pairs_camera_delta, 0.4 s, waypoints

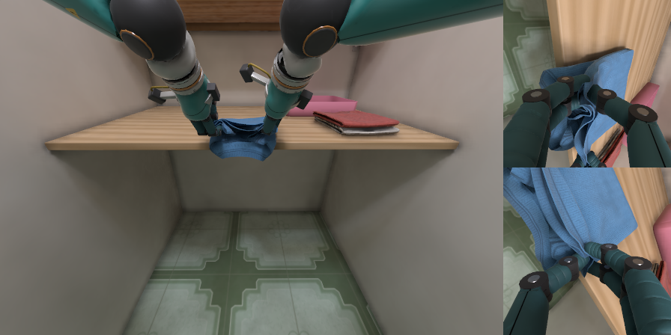R 45 -105 409, -9 23 97, 41 -88 25, 0, tips 0 -7 146, 12 5 147, -12 4 147. L -91 -104 418, 9 25 97, 4 -97 24, 0, tips 0 7 145, 12 -5 147, -12 -7 146. Base. Head 2 28. Camera 952, 0 -88 -47

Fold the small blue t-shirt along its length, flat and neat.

R: position x=+1 y=+5 z=+2 thumb thumb_x=+0 thumb_y=+19 thumb_z=-10 index index_x=+0 index_y=-16 index_z=-7 middle middle_x=+0 middle_y=-14 middle_z=-7 | L: position x=+0 y=+4 z=+2 rotation rx=+0.1 ry=+0.0 rz=+0.0 grip=+1 thumb thumb_x=+0 thumb_y=-15 thumb_z=-8 index index_x=+0 index_y=+14 index_z=-7 middle middle_x=+0 middle_y=+11 middle_z=-5 | base forward=+0 left=+0 turn_left=+0.0 | head pan=-0.1 tilt=+0.0
